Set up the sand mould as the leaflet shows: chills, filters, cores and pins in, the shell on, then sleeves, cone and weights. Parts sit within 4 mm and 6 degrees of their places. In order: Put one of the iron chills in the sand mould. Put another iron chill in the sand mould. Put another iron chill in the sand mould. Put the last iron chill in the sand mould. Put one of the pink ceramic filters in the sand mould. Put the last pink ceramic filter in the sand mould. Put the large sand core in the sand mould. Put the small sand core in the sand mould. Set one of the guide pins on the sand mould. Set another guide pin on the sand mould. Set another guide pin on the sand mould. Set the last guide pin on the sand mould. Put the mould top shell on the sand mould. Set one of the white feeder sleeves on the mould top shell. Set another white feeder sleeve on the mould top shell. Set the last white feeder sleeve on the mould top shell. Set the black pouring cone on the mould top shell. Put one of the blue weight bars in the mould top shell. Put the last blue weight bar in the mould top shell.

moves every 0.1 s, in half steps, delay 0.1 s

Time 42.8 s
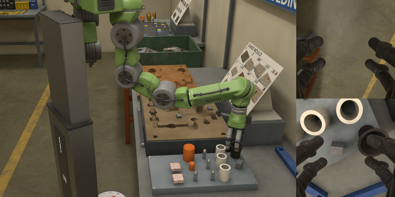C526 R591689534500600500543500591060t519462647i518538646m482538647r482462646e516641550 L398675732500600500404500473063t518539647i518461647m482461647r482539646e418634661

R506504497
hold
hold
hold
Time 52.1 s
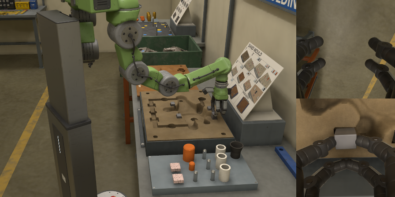C526 R590696611500600502491499600023t518481645i518520646m482505641r482496640e521641578 L398675733500600500404500473063t518539647i518461647m482461647r482539646e418634661

R499508499
R499508499
hold
R499502499
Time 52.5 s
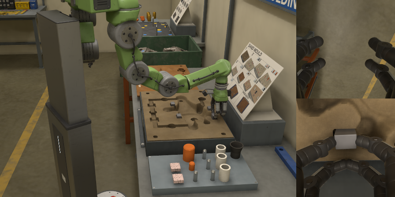C526 R590698611500600502491499600023t518481645i518520646m482505641r482496640e520641578 L398675733500600500404500473063t518539647i518461647m482461647r482539647e418634661

hold
hold
R499500499t500527487i500460477m500475484r500524484
R500502497t500510497i500485495m500491496r500509496
Rt500499500i500500501m500500501r500500501
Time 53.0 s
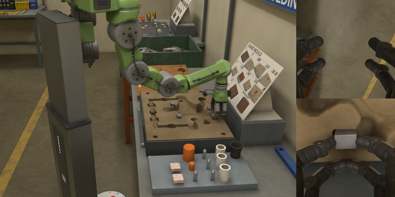C526 R590699611500600502491498600023t518481645i518520646m482505641r482496641e520642578 L398675733500600500404500473063t518539647i518461647m482461647r482539646e418634661

Rt500499500i500501500m500501500r500499500
Rt500499499i500501499m500501499r500499499
Rt500499499i500501499m500501499r500499499
R497496497
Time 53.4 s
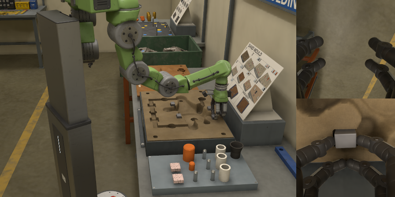C526 R591699611500600502491498600029t518478646i518523647m482508642r482494642e521642578 L398675733500600500404500473063t518539647i518461647m482461647r482539646e418634661

R496472493t500492501i500507500m500512503r500488503
R493446484500498500500t500488501i500510500m500520504r500479504
R490446452500490497500t500491501m500520504r500479504
R485468416499480496500m500514502r500485502
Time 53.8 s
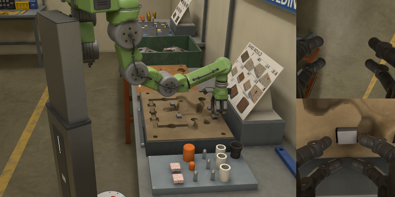C526 R590693610501600502490498600041t518471646i518528646m482518644r482484644e520641577 L398675733500600500404500473063t518539647i518461647m482461647r482539647e418634661

R482488399500472494500m500508501r500492501
R484498398500468494500m500504501r500495501
R484504400502464493500
R485506405502464493500
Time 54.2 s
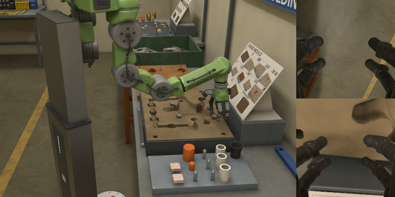C526 R587689592505600503472498596050t518467646i518533646m482532646r482469646e512643568 L398675732500600500404500473063t518539647i518461647m482461647r482539647e418634661

R484508406502464493500
R484506406502464493500
R482506405502464493500
R484504406503464492500
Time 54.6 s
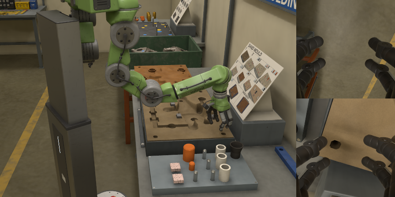C526 R584690570510599508445499584050t518467646i518533646m482533647r482467646e502646559 L398675733500600500404500473063t518539647i518461647m482461647r482539647e418634661

R482504407504464493500
R481504406504464493500
R474506407504464496500
R466506411504464496500
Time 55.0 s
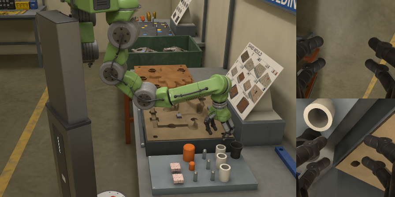C526 R580691553512598514427499569050t518467646i518533646m482533647r482467647e499646556 L398675732500600500404500473063t518539647i518461647m482461647r482539646e418634661

R455506419506464495500
R445504426506464495500
R434504433507464496500
R430504437506464497500
